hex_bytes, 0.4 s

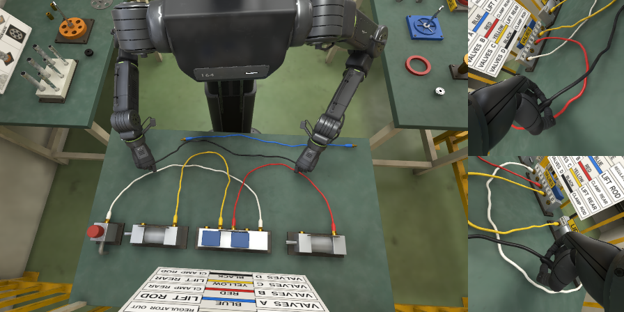R -317 861 278, -11 99 -7, 47 -1 -88, 4, tips 14 28 90, 15 49 91, 6 38 52, -8 35 47, -18 35 42. L 249 890 277, 10 99 -9, 60 1 80, 3, tips 15 -28 90, 15 -50 91, 6 -38 53, -8 -36 47, -18 -35 43. Base. Camera 950, -1 94 34, 100 1 0

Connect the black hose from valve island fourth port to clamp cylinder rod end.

991AE57AC77A7F6491FFF8008008008008008008008008008008008008008008007156AD7958817E4B5AFFF80080080080D8157F4800800800800800800800800800800800800
